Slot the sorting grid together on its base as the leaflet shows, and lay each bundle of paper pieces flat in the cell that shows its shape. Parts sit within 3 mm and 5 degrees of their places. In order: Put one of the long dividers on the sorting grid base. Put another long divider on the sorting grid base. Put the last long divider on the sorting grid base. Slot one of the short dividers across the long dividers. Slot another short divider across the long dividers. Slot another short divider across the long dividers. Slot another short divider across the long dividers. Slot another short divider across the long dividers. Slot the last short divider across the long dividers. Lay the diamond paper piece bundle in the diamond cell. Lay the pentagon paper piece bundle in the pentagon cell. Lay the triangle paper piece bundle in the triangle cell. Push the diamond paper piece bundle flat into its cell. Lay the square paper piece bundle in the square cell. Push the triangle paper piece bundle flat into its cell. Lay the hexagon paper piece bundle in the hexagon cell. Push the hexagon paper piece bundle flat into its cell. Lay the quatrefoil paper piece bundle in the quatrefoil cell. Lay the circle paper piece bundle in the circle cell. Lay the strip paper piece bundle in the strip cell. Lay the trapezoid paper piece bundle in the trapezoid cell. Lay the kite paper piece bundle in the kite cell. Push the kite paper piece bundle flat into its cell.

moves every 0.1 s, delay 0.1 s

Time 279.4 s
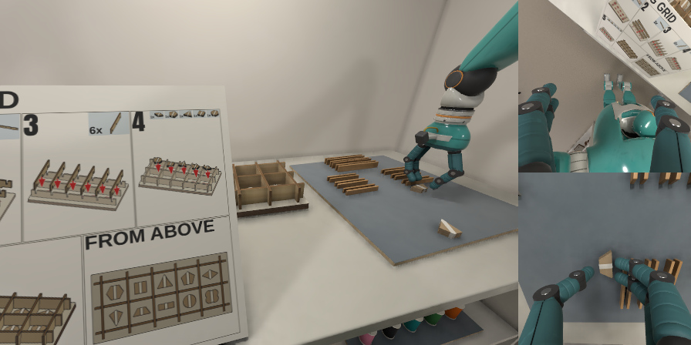C525 R608557357500600500468500595028t500477646i512522647m488521647e606439311 L431454239500600500569500572126t500575645i512426647m488426647e398431182 E454525

R501505499
R501503498
R501501496
R502500494
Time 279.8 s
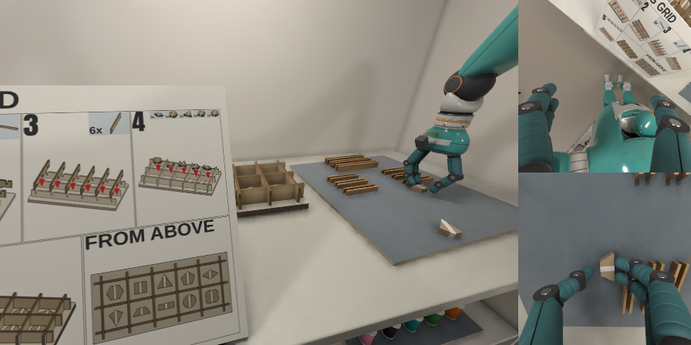C525 R608559356500600500468500595028t500477646i512522647m488521647e606440311 L431454239500600500569500572126t500575645i512426647m488426647e398431182 E454525

R502499493
R502500493
R502500494
R501500496
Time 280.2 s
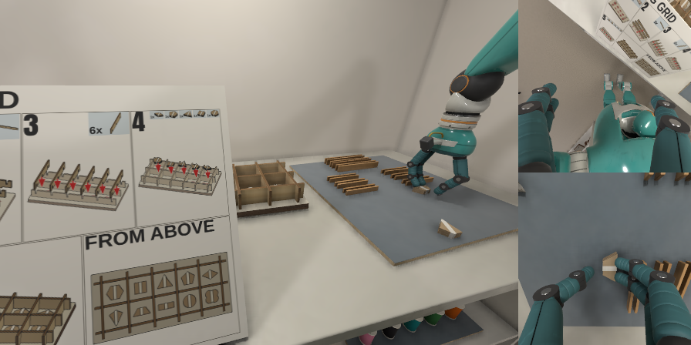C525 R609559353500600500468500595028t500477646i512522647m488521647e606439310 L431454239500600500569500572126t500575645i512426647m488426647e398431182 E454525

hold
hold
hold
R499500503500503500500
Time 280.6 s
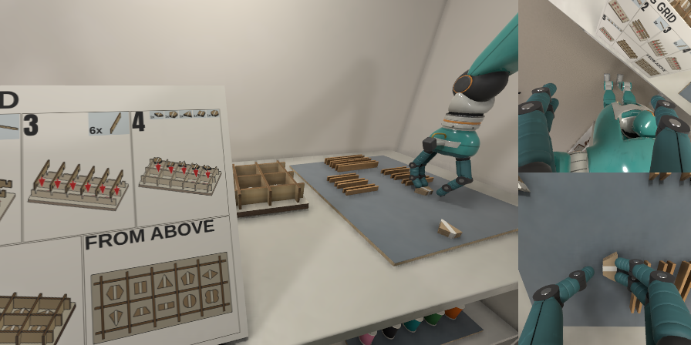C525 R610559352500600500468500595028t500477646i512522647m488521647e606439310 L431454239500600500569500572126t500575645i512426647m488426647e398431182 E454525

R498501505500506500500
R498503504500505500500
R499505503500503500500
R499505502
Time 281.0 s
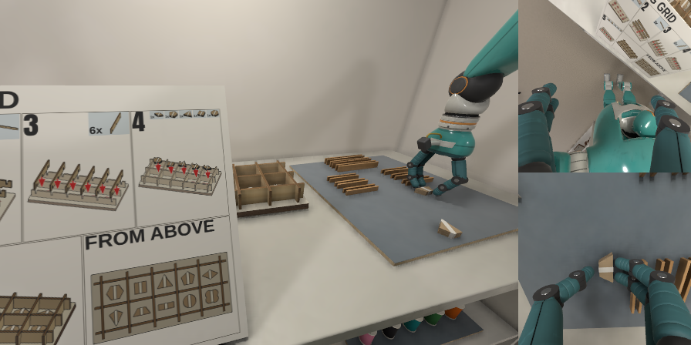C525 R609560354500600500474500596028t500477646i512522647m488521647e606440311 L431454239500600500569500572126t500575645i512426647m488426647e398431182 E454525

R500505500
hold
hold
Rm500501500
hold
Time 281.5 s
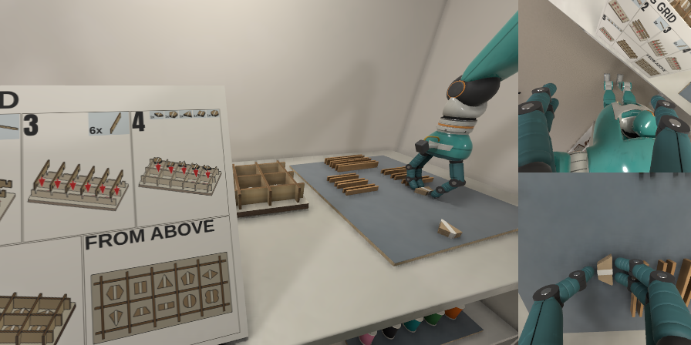C525 R609561354500600500474500597028t500477646i512522647m488522647e605441312 L431454239500600500569500572126t500575645i512426647m488426647e398431182 E454525

Rt500505500i500495500m500495500
hold
Rt500506500i500495500m500494500
Rt500506500i500494500m500494500
Rt500506500i500494500m500494500
